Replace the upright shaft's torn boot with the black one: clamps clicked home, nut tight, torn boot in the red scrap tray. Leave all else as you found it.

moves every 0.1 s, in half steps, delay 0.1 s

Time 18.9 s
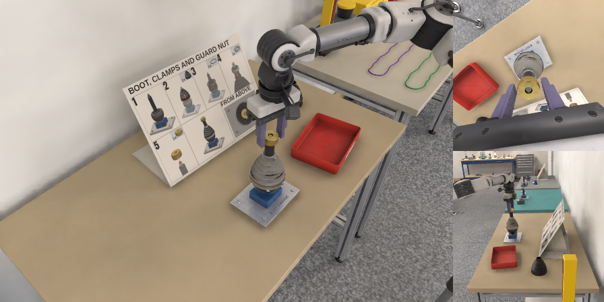C545 R521656414500600500411500454046e607598444

R500500502500614500500e500502500
R500500500500614500500e500506502
R500500500500610500500
R500500500500584500500
R500500500500554500500
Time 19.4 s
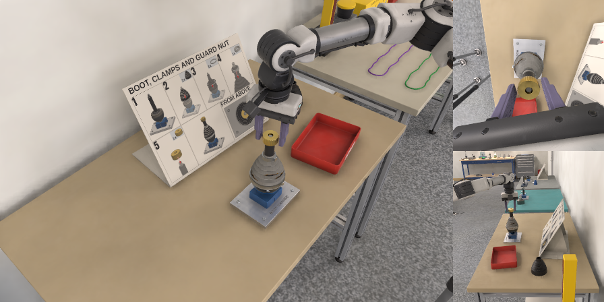C545 R521656415500600500414500551046e607598444

R500500500500526500500
hold
hold
R500500500500500500460
R500500500500500500460
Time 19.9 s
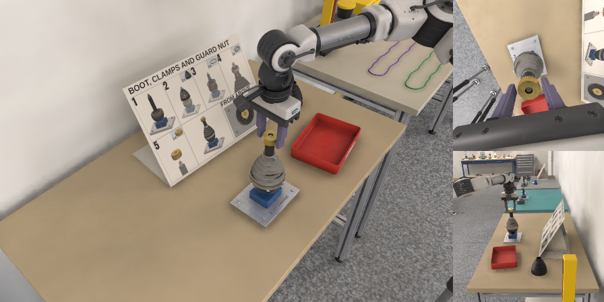C545 R521656414500600500429500571046e607596443

R500500500500500500460
R500500500500500500460
R502500500500500500490
R502500500500500500490
R502498500500496500490
R502498500500484500500
